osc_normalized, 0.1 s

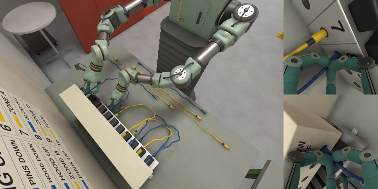R 728 -154 191, 64 0 -77, -77 0 -64, 2, tips 0 -4 128, 11 5 134, -9 6 134. L 678 -50 56, 64 0 -77, 77 -1 64, 2, tips 0 4 128, 10 -5 134, -10 -5 134. Base. Camera 762 331 839, -31 -36 -88, -71 70 -3

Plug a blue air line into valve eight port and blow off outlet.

[-0.014, 0.004, -0.008, 0.000, 0.000, 0.000, 1.00, 0.000, 0.000, 0.000, 0.000, 0.000, 0.000, 0.000, 0.000, 0.000, -0.018, -0.001, -0.007, 0.000, 0.000, 0.000, 1.00, 0.000, 0.000, 0.000, 0.000, 0.000, 0.000, 0.000, 0.000, 0.000, 0.000, 0.000, 0.000]
